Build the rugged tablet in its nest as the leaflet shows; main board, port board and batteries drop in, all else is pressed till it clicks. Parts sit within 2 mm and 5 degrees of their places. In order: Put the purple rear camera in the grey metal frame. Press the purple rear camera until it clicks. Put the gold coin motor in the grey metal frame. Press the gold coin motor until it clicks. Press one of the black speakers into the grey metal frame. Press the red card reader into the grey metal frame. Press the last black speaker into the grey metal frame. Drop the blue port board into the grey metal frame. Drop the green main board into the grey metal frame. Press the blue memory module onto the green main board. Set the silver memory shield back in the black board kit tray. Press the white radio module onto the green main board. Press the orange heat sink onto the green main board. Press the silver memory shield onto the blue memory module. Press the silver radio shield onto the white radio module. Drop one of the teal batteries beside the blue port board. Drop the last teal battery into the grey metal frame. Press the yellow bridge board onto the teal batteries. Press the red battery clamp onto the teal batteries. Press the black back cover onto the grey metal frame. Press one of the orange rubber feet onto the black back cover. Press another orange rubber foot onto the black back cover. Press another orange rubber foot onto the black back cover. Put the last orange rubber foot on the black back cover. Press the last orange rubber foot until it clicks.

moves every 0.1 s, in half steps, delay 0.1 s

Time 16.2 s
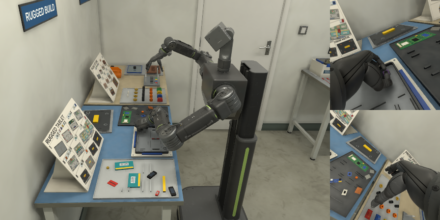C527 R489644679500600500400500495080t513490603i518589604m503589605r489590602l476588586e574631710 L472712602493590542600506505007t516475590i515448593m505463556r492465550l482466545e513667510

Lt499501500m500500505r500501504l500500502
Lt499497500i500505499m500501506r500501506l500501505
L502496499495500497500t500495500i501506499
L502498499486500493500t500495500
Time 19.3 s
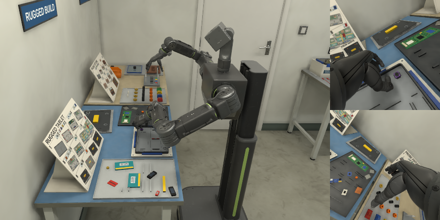C527 R489645679500600500400500495080t513490603i518589604m503589605r489590602l476588586e574632710 L470705592500595533600500501020t514483591i514438591m506463562r491466555l482467550e511660504

L471496351507516499500e552466367
L471500344507516499500t500501500e562464372
L471500341507516499500e567458381
L470500340507514499500e567454394
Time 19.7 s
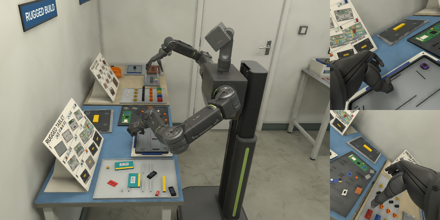C527 R489644679500600500400500495080t513490603i518589604m503589605r489590602l476588586e574632710 L465705570503593536600500492021t513484591i514437591m506463563r491466555l482467550e520654484

L471498339508514501500e568448404
L472498340510516499500
L471498341509516498500
L467498340509516498500
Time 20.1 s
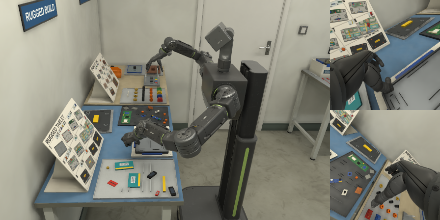C527 R489644679500600500400500495080t513490603i518589604m503589605r489590602l476588586e574632710 L461705546507592540599499484021t513484591i514437591m506463563r491466555l482467550e530646470

L465496341507514499500
L465496341508514501500
L465496341508514501500
L468496341508516501500
